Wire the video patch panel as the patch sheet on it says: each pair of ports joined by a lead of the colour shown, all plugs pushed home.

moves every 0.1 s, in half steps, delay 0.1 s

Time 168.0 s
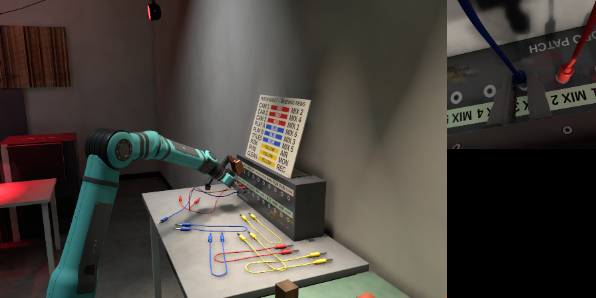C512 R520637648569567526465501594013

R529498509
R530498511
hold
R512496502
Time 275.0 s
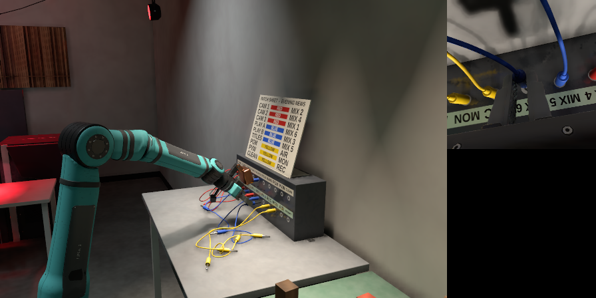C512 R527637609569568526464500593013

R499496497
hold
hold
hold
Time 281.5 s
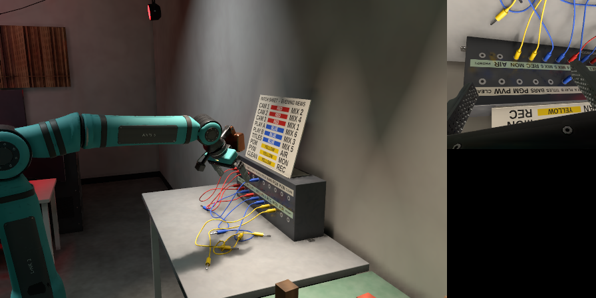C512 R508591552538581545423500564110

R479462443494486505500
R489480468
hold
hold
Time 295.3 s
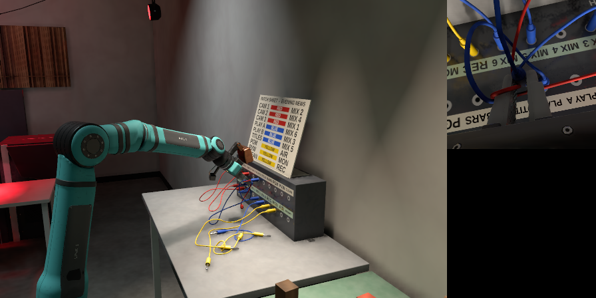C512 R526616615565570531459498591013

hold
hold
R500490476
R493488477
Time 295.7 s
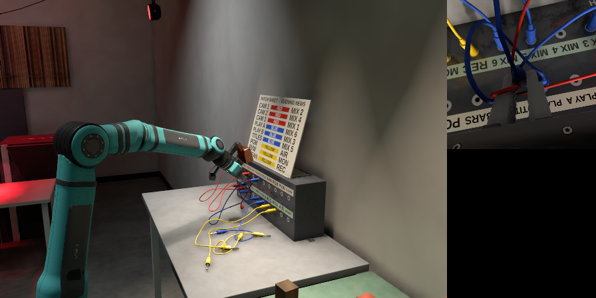C512 R526616615565570531459498591013

R480482480
R470478484
R459474495497512497500
R451472507497514497500
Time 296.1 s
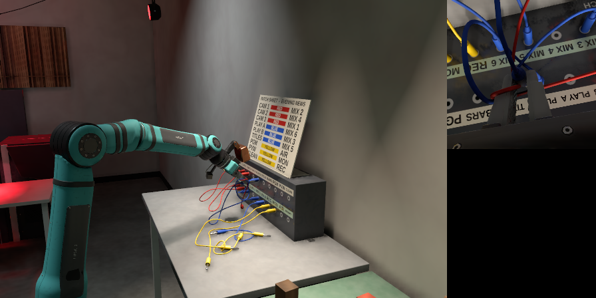C512 R522614615565570530459498591013

R452474525498514495500
R460480544498514495500
R479492559
R499506566
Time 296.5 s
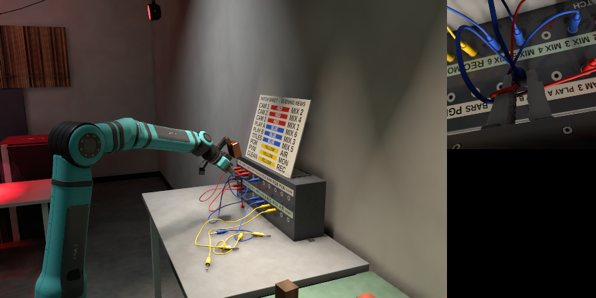C512 R515611619569569524467500594013

R519516555
R526516541
R525512525
R521510513
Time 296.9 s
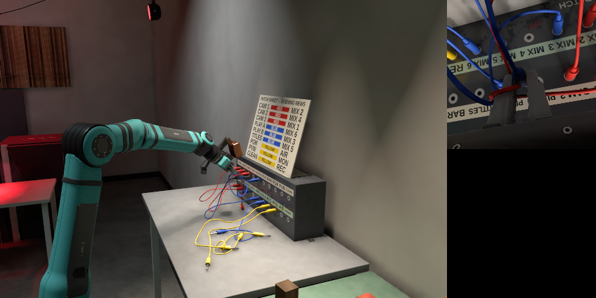C512 R518613629569569523468501595014

hold
hold
hold
hold
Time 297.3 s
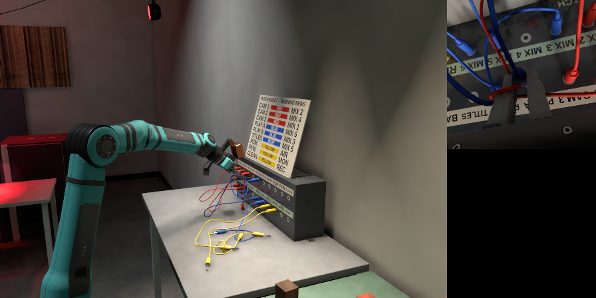C512 R520615631569568523467501595014

hold
hold
R501496498
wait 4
R497496503503498499500
R495498509503496499500
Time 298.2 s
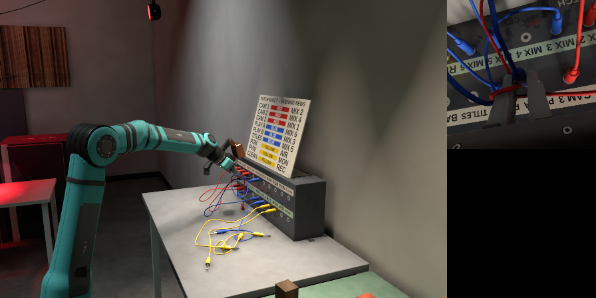C512 R520615631569568523467501595014

R494498513
R494498511
R497498508
R501496504
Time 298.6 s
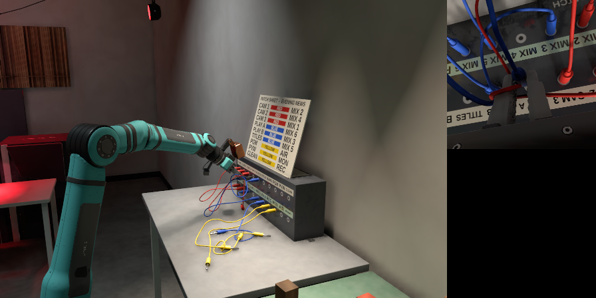C512 R519615633569568525466500594014

R506496502
R510496502
R516498504
R521498506
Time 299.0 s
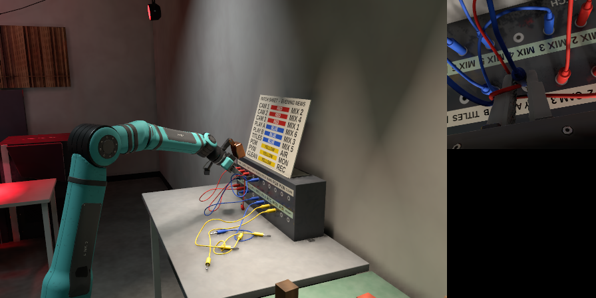C512 R520615633569568525466500594014

R528496510
R533494510
R535496510
R533496510
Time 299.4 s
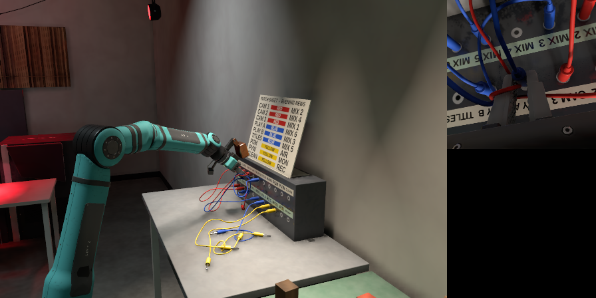C512 R524615635569568525466500594014

R525496507
hold
R508498501
R501498498
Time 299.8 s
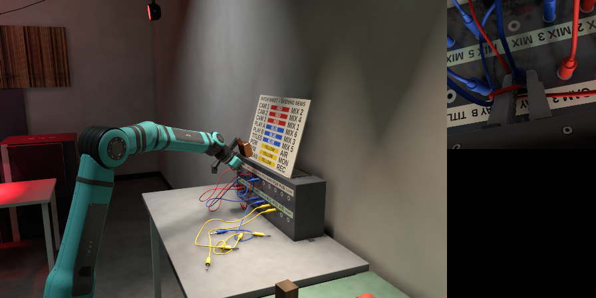C512 R528615637568569525466500594013

R499498497
hold
hold
R499496497500500500520
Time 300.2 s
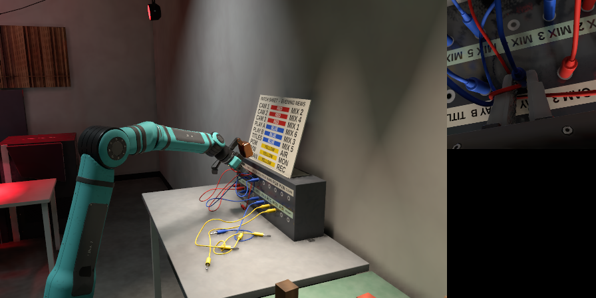C512 R528615637569568525466500594013

hold
hold
hold
R495494496
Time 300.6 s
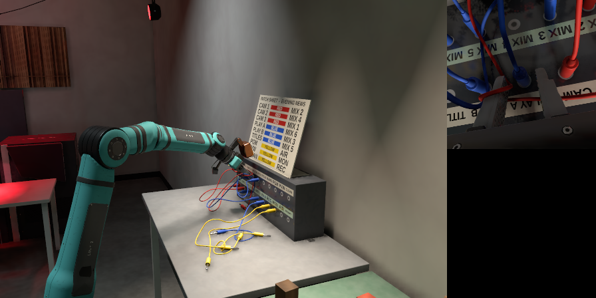C512 R529615637569568525466500594033

R491490495
R484482492
R474472488
R467466486
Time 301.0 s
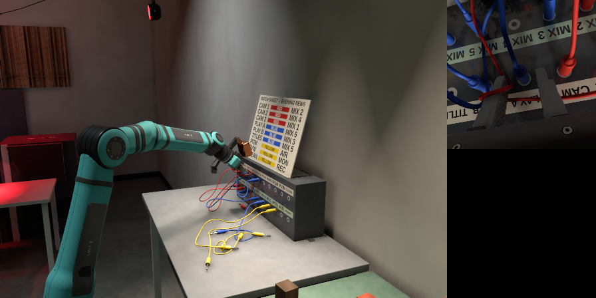C512 R527614636569568525466500594033

R462462486
R464464487
R468466488
R476472489
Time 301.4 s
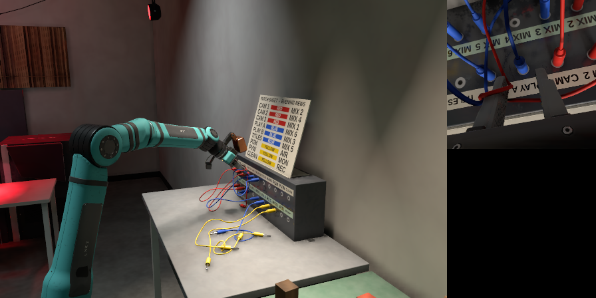C512 R521608634569568525465500594033

hold
hold
R497496497
hold
hold
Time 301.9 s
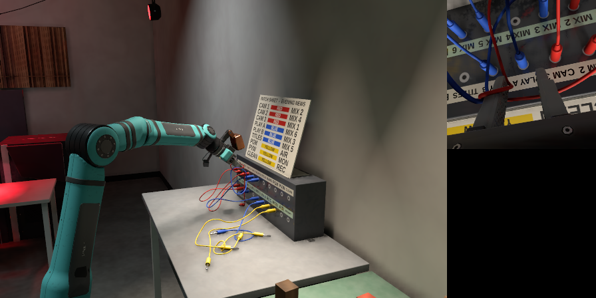C512 R519606633569568525466500594033

hold
R492492497499498502500
R486486497498496506500
R474478495496492511500
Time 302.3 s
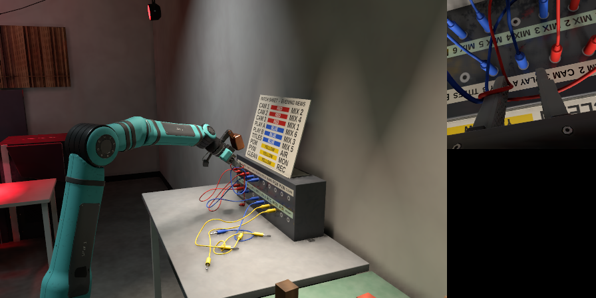C512 R519606633569568525465500594033

R464470493494490515500
R455464493491486522500
R450460497489480526500
R448460499487476529500
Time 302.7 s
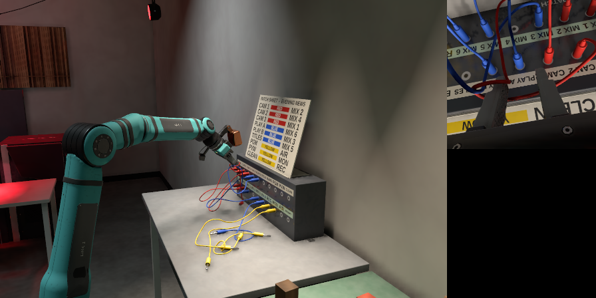C512 R513601632560576526459500591033

R448462502484472530500
R449462503482470531500
R450464506481470530500
R456468506482472529500
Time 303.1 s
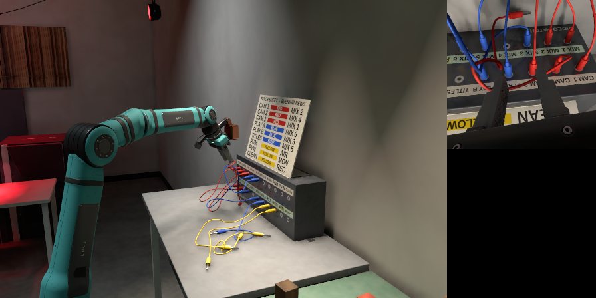C512 R504595633541587527445500583033

R461472504483476525500
R472478501486482519500
R480482499490486512500
R489488498
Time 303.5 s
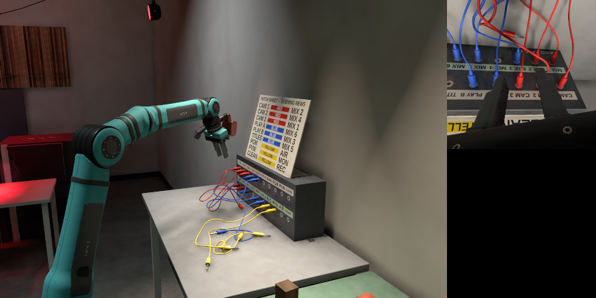C512 R498591634526594522434500575033

R494494498497496503500
hold
hold
hold
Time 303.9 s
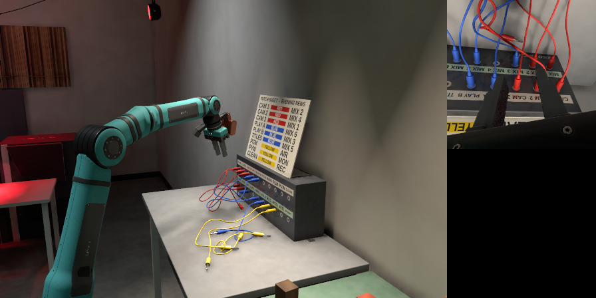C512 R497590634523595521432500573033

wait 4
R507504498504504496500
R520514499509510490497
R541530500516520479500
R559544499522528472500
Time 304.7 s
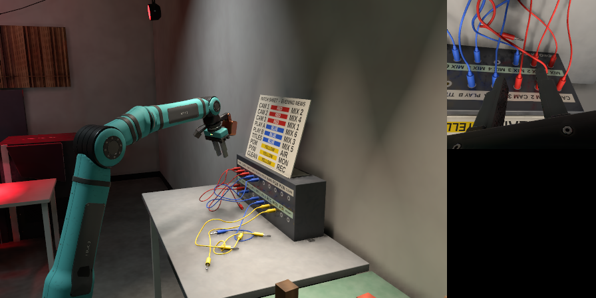C512 R499591634526594523434500575031

R579558498528538461500
R590566498529542455500
R588566499526538455500
R578560501521530459500
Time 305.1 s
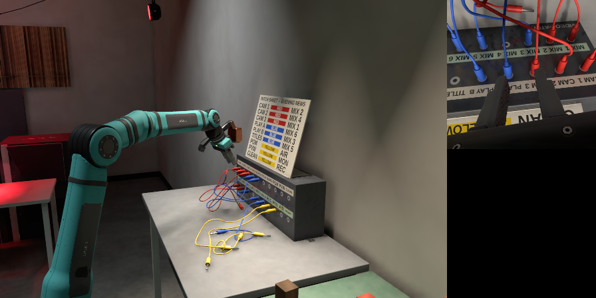C512 R511600634548583527450500587030

R565552504513522471500
R552544506509514480500
R540536508
R529530507
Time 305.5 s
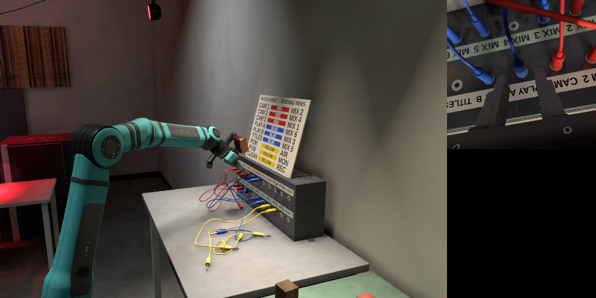C512 R523610635567570526464500593030

R519520505
R514512503
R506504500
R503500499500500500469
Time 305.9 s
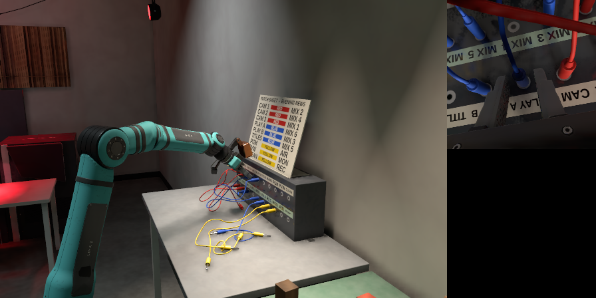C512 R528615637568568526465500594030

hold
hold
hold
hold
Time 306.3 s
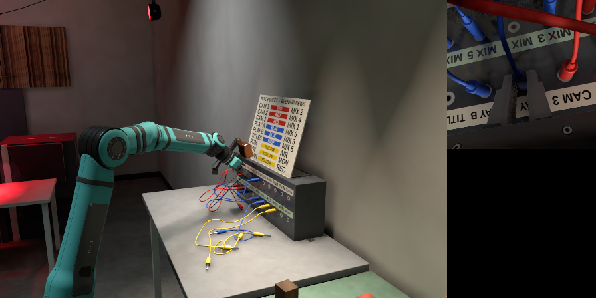C512 R528616637568569526465500594013

hold
R493496495
R488494493501500498500
R478494490
R465494485
R452494480
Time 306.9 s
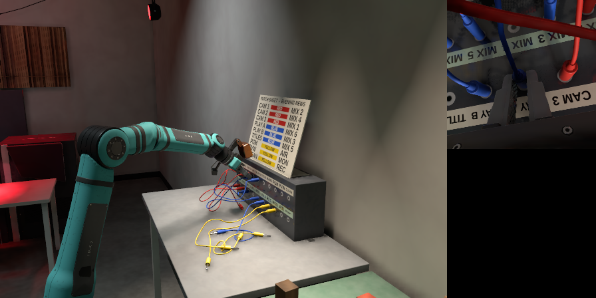C512 R527616636569568526464500593013

R443492476
R445490475
R454486474
R461484462
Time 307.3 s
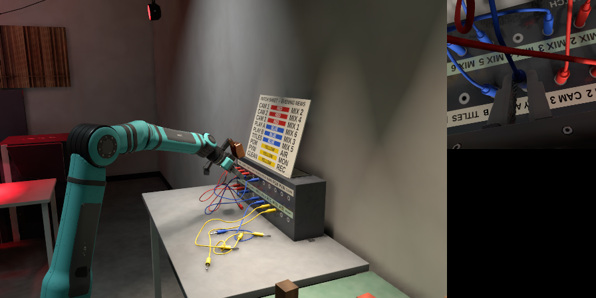C512 R519615633569568526465500594013

R462476443
R473472419
R489474404
R518488402
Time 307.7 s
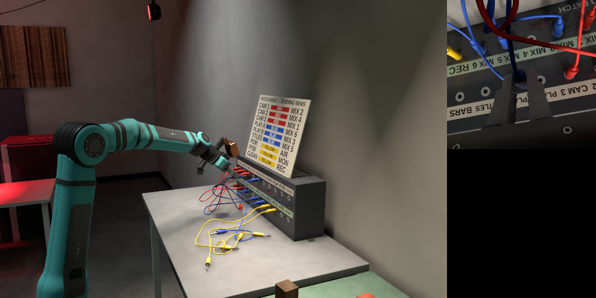C512 R513612623569568526465500593013

R541502409
R555516433
R561522459
R553520484498502499500
